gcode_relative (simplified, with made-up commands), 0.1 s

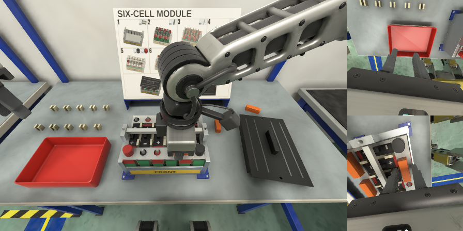R 281 -12 123, 0 0 -100, -100 -1 0, 30. L 319 342 217, 0 0 -100, -17 -99 0, 36. Base. Head 0 49. Camera 118 0 431, 66 0 -75, 0 -100 0

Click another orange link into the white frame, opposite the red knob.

T1 G91 G1 X0.1 Y0.2 Z8.2
